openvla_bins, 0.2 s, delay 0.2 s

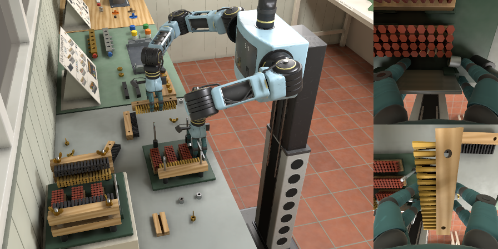R -133 -85 1695, 1 81 59, -23 -57 79, 51, tips 19 -32 130, 19 36 131, -19 36 131, -19 -32 131. L 40 101 1695, -3 81 58, -23 -57 79, 85, tips 19 51 131, 19 -51 131, -19 -51 131, -19 50 132. Base. Camera 1115, -1 -81 -59

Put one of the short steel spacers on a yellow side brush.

128 128 128 128 128 128 83 128 128 128 128 128 128 128 128 128 128 128 128 128 128 128 128 128 128 147 128 115 128 128 139 129 128 128 128 128 128 128 128 128 128
